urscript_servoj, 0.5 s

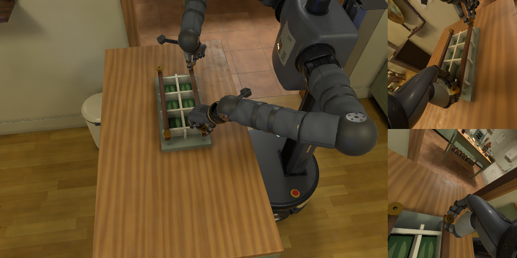R joints 111 6 -113 89 -67 108 1, 458 -64 91, 0 -1 -100, -26 -97 1, 18, tips 17 28 124, 24 62 126, 6 60 125, -10 40 59, -21 40 53. L joints -22 112 16 125 111 -36 -13, 435 267 92, 0 0 -100, -67 74 0, 18, tips 14 -29 125, 24 -63 125, 6 -62 124, -10 -41 58, -22 -41 53. Torso joints 646. Base. Camera 512 916 930, -4 -61 -79, -100 7 0
servoj([1.9391, 0.1024, -1.9688, 1.5613, -1.1696, 1.8923, 0.0120]) # right
rq_move(207) # right
set_thumb([0.017, 0.028, 0.124]) # right
set_index([0.024, 0.062, 0.126]) # right
set_middle([0.006, 0.060, 0.125]) # right
set_ring([-0.010, 0.040, 0.059]) # right
set_little([-0.021, 0.040, 0.053]) # right
servoj([-0.3904, 1.9587, 0.2718, 2.1747, 1.9345, -0.6201, -0.2230]) # left
rq_move(207) # left
set_thumb([0.014, -0.029, 0.125]) # left
set_index([0.024, -0.063, 0.125]) # left
set_middle([0.006, -0.062, 0.124]) # left
set_ring([-0.010, -0.041, 0.058]) # left
set_little([-0.022, -0.041, 0.053]) # left
set_torso([0.646])
set_base([0.000, 0.000, 0.0000])

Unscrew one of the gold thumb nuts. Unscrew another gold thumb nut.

servoj([1.9908, 0.1362, -1.9629, 1.7704, -1.4054, 1.8087, -0.3241]) # right
rq_move(246) # right
set_thumb([0.015, 0.040, 0.122]) # right
set_index([0.023, 0.054, 0.123]) # right
set_middle([0.006, 0.054, 0.123]) # right
set_ring([-0.010, 0.041, 0.057]) # right
set_little([-0.022, 0.041, 0.051]) # right
servoj([-0.3079, 2.1098, 0.1606, 2.3396, 1.2881, -0.5879, 0.8948]) # left
rq_move(247) # left
set_thumb([0.017, -0.042, 0.121]) # left
set_index([0.022, -0.057, 0.124]) # left
set_middle([0.006, -0.059, 0.123]) # left
set_ring([-0.010, -0.042, 0.056]) # left
set_little([-0.022, -0.042, 0.051]) # left
set_base([0.000, 0.000, 0.0001])
